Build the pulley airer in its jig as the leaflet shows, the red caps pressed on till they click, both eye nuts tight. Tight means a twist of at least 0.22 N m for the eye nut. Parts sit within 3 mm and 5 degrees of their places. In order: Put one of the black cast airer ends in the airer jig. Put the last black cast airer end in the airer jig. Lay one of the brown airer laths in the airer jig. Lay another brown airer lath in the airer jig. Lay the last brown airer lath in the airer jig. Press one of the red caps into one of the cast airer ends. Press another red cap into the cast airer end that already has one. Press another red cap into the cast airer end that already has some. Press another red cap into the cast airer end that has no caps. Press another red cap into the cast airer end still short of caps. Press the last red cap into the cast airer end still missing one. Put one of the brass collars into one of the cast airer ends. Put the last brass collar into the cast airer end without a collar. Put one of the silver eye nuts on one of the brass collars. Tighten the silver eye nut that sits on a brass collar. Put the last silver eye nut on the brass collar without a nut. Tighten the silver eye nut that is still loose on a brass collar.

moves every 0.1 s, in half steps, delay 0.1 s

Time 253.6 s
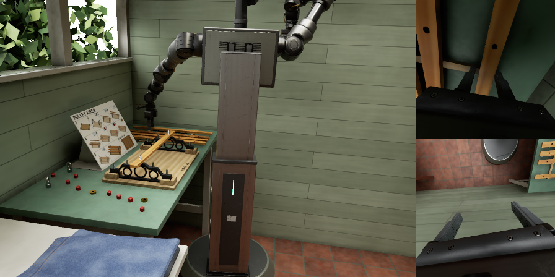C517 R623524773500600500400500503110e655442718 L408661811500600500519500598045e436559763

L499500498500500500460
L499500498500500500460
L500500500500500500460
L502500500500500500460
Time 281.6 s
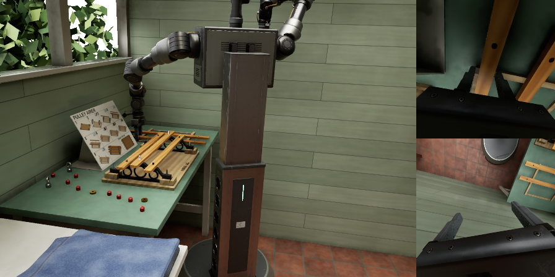C517 R584524778500600500404500473110e632442735 L398661757500600500519500598046e404553710

L500498500500500500460
L500500500500500500460
L500500500500500500468
hold
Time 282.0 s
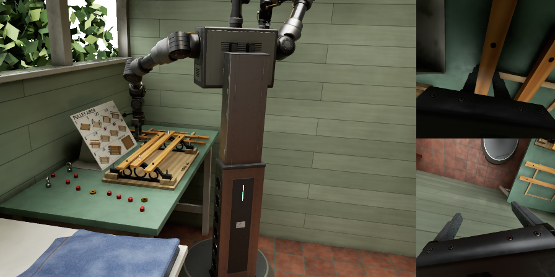C517 R584524778500600500404500473110e632442735 L398661757500600500519500598032e404553710

hold
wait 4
L502472500500502500500
L506440501500506500500e467452490
L514398503500518498500
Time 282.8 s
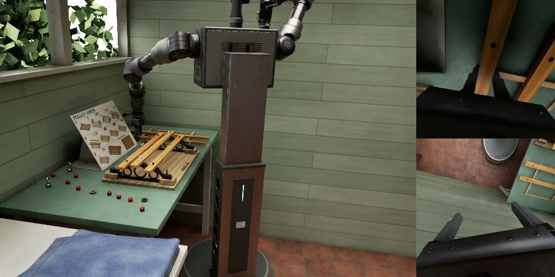C517 R584524778500600500404500473110e632442735 L398660757499600500520500598032e403552709

L521378497499532498500
L530366487499546498500
L534368471498554500500
L535384447499558498500
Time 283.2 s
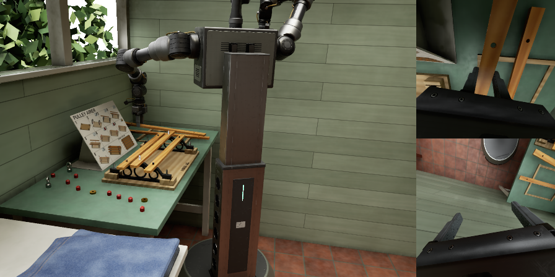C517 R584524778500600500404500473110e632442735 L401639757499600501537499593032e394537705

L533402423499558498500
L531426396499558498500
L531448378498558500500e457462414
L531470361496560499500e461478406
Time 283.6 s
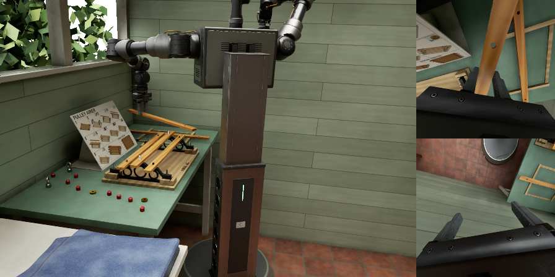C517 R584524778500600500404500473110e632442735 L408620744499600501569499572032e384525694

L529490361497560497500e467488406
L525510368497560497500e472500409
L521524378499560498500
L521538396498558500500
